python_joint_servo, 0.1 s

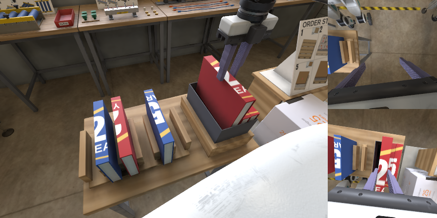R joints 138 75 -125 109 -76 97 41, 391 -398 270, 2 0 -100, -17 -99 0, 34. L joints 112 53 -97 80 -79 102 -153, 509 359 300, 0 0 -100, 0 100 0, 128. Torso joints 385. Base. Head -28 49. Camera 139 -37 559, 57 -31 -76, -47 -88 0
right.servo_j([2.416, 1.310, -2.177, 1.907, -1.322, 1.694, 0.718])
right.gripper.move(0.034)
left.servo_j([1.952, 0.923, -1.698, 1.392, -1.375, 1.786, -2.666])
left.gripper.move(0.128)
torso.move(0.385)
base.move(0.000, 0.000, 0.000)
head.move(-0.489, 0.862)

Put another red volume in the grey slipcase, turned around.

right.servo_j([2.341, 1.321, -2.197, 1.918, -1.369, 1.624, 0.715])
right.gripper.move(0.000)
left.servo_j([1.952, 0.926, -1.698, 1.394, -1.375, 1.786, -2.666])
head.move(-0.488, 0.862)
